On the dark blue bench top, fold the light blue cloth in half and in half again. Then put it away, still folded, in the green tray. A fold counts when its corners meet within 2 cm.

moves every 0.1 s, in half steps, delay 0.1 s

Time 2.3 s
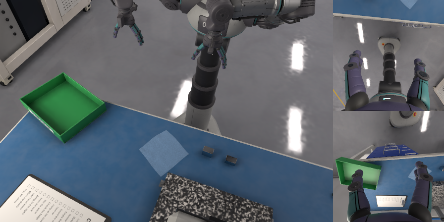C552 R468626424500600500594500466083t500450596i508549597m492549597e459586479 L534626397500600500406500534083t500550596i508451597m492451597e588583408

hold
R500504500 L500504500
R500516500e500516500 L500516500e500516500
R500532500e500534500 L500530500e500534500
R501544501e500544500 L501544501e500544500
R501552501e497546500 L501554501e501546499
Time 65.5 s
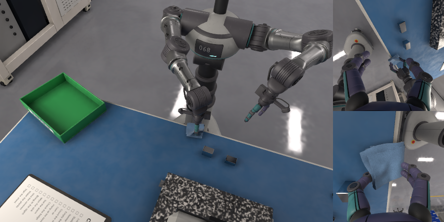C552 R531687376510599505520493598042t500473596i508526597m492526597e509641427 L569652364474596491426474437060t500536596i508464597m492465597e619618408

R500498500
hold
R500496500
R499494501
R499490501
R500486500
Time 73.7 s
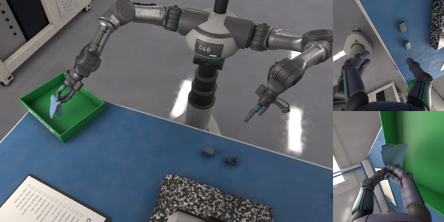C552 R408667390439557445543582538000t500494598i508503598m492503599e458626459 L569652364474596491426474437060t500536596i508464597m492465597e619618408

R492500501
hold
hold
hold
hold
hold
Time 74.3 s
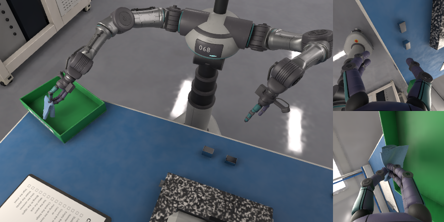C552 R400669391437558448545582536000t500494598i508503598m492503599e458630457 L569652364474596491426474437060t500536596i508464597m492465597e619618408

R501500501
R507512507
R510524509
R509530508
R506530505
R504530504
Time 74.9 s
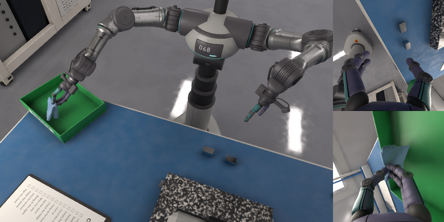C552 R402673392437558448545582536000t500494598i508503598m492503599e458629457 L569652364474596491426474437060t500536596i508464597m492465597e619618408

R507528504
R510526506503500497500
R512522511505500494500
R513518512507500493500
R515516513508500491500
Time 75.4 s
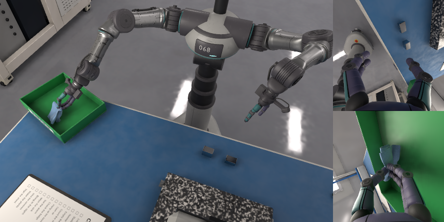C552 R404681394438560449546580538000t500494598i508503598m492503599e458630457 L569652364474596491426474437060t500536596i508464597m492465597e619618408

R515516513508500488500
R513516512508500488500
R513516509508500491500
R512512508507500493500
R506506505
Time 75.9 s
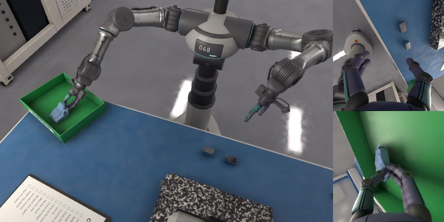C552 R407685397444569454553573544000t500494598i508503598m492503599e458629458 L569652364474596491426474437060t500536596i508464597m492465597e619618408

R503502503503500497500
hold
hold
R499496501t500515492i500489494m500486493
R499494501t500506496i500498498m500496497
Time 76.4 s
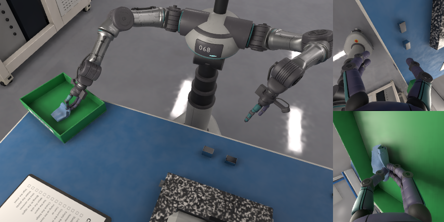C552 R408686397446571456555570545000t500494598i508503598m492503599e457629458 L569652364474596491426474437060t500536596i508464597m492465597e619618408

R500494500t500489499i500515500m500514499
R501494501t500477499i500526499m500525498
R503492503t500475499i500526499m500527498
R506490505t500483499i500517499m500518499
R509490508t500493499
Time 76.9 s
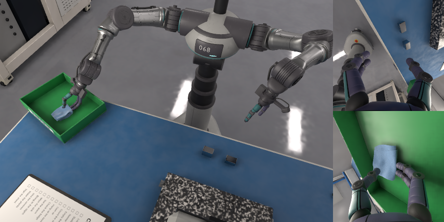C552 R408685398446571455555570545026t500480597i508518598m492517598e457628459 L569652364474596491426474437060t500536596i508464597m492465597e619618408

R512488511
R513480512
R516470512
R513458509503500497500
R509444508505500494500
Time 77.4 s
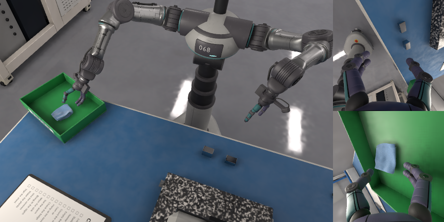C552 R412680400446571455555570545049t500469596i508530597m492530597e458623462 L569652364474596491426474437060t500536596i508464597m492465597e619618408

R509430508505500491500
R510422509508500488500
R510420509509500490500e500484521
R510424509509500490500
R509434508508500491500
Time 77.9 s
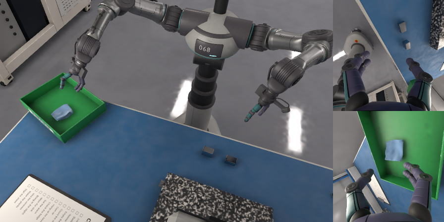C552 R414662402451578460560563549049t500469596i508530597m492530597e458616469 L569652364474596491426474437060t500536596i508464597m492465597e619618408

R507446504507500493500
R504468501
hold
hold
hold
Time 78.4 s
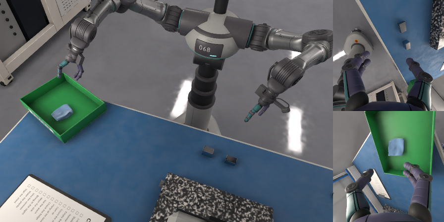C552 R416651404456582464563557552049t500469596i508530597m492530597e460614469 L569652364474596491426474437060t500536596i508464597m492465597e619618408

R483514495492500503500t500497500i500503500m500504500
R462530488483502507500t500493500i500507500m500507500
R449540485479504511500t500490500i500510500m500510500
R444542482478504513500t500489500i500511500m500511500
R444546482477504514500t500489500i500512500m500511500
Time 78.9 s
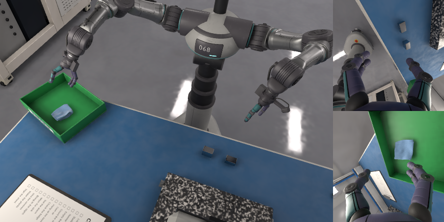C552 R408657401451575456561566544065t500462596i508538597m492538597e458618468 L569652364474596491426474437060t500536596i508464597m492465597e619618408

R446548482480502514500t500491500i500510499m500510499
R454544483484502512500t500494500
R465540485488502511500i500502500
R478538489492500509500i500501500m500501500
R485536492495500506500
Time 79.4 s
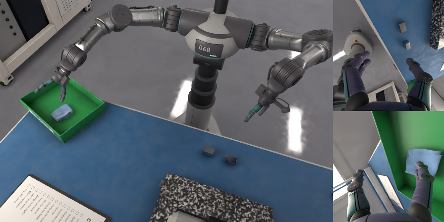C552 R396668396443562447554578532083t500450596i508549596m492549597e455630461 L569652364474596491426474437060t500536596i508464597m492465597e619618408

R490532494497500503500
R494526495497500503500
R497514497
hold
hold
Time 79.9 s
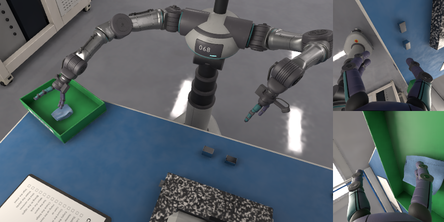C552 R394675395441558445551581530083t500450596i508549597m492550597e456637458 L569652364474596491426474437060t500536596i508464597m492465597e619618408

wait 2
R500512500
R499524501
R499522501
R499514501
R501508501
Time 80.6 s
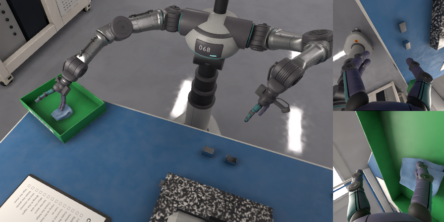C552 R393679395441558445551581530083t500450596i508549597m492549597e456639458 L569652364474596491426474437060t500536596i508464597m492465597e619618408

R503506503
R504504504i500504499
R507504507i500506498m500503499
R509504508i500508498
R507502507i500509497m500505498
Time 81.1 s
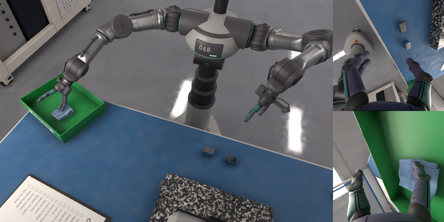C552 R395679395441558445551581530083t500450596i508544599m492546598e456637458 L569652364474596491426474437060t500536596i508464597m492465597e619618408

R504504504i500510496
Ri500511495m500505498
Ri500512493m500506498
R499504501i500513492
Ri500513491m500506497
Ri500513491m500506497
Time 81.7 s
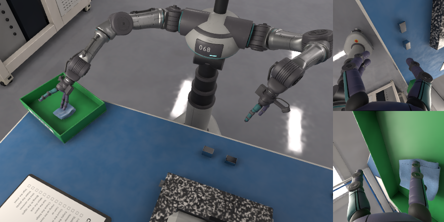C552 R396679396441558444551581529083t500450596i508545600m492548598e456634458 L570652365474596491426474437060t500536596i508464597m492465597e619618408

Ri500513490
Ri500513491
Ri500512493m500507497
Ri500512495
Ri500511496m500507497
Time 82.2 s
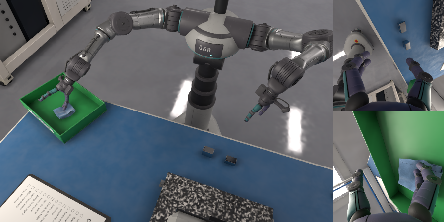C552 R396679396441558444551581529083t500450596i508550593m492549597e456634459 L570652365474596491426474437060t500536596i508464597m492465597e619618408

R500500500i500510497
R499494501m500506497
R499480501i500509497m500505497
R503464503i500506498m500501499
R510450506503500500500i500497502m500496501
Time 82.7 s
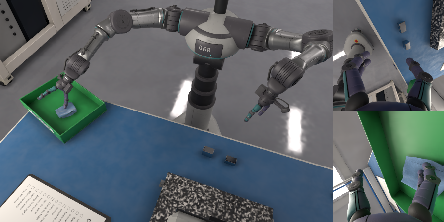C552 R396676397441558445551580530083t500450596i508559592m492554594e456633459 L569652364474596491426474437060t500536596i508464597m492465597e619618408

R518440513505500497500i500491505m500495502
R528436520508500494500i500491505e502450537
R537440525509502492500e507448541
R546448527512502492500
R550456528515500492500
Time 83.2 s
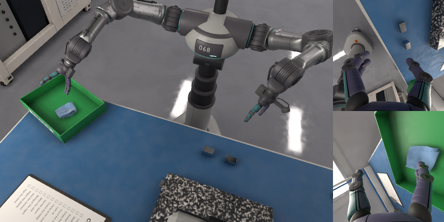C552 R403661401443564449555576534083t500450596i508550596m492550596e457621467 L569652365474596491426474437060t500536596i508464597m492465597e619618408

R554464529515500492500
R559470530516500490500
R554476529515500492500
R547480525514500493500
R531488517510500495500
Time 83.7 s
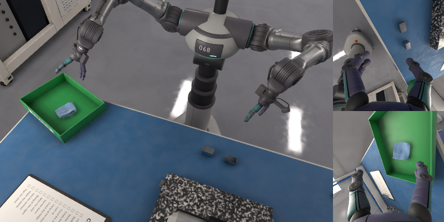C552 R417653409448575459560567544083t500450596i508550597m492549596e461609476 L569652364474596491426474437060t500536596i508464597m492465597e619618408

R515494508
hold
R500500500
hold
hold
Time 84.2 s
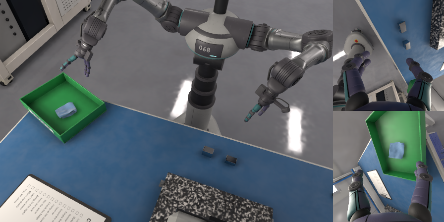C552 R420652411449577461561564546083t500450596i508550597m492549596e463607478 L569652364474596491426474437060t500536596i508464597m492465597e619618408

hold
hold
hold
hold
hold
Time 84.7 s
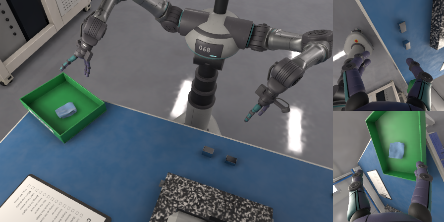C552 R420652411449577461561564546083t500450596i508550597m492549596e463607478 L569652364474596491426474437060t500536596i508464597m492465597e619618408

done
